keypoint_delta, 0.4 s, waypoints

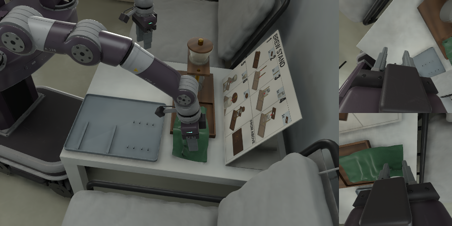R 127 775 580, 22 98 -2, -6 0 -100, 36. L -53 684 975, 0 100 0, 53 0 -85, 44. Base. Camera 844, 5 74 67, 100 -6 0

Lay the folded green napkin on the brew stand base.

R500517500501500500501500500 L500519501
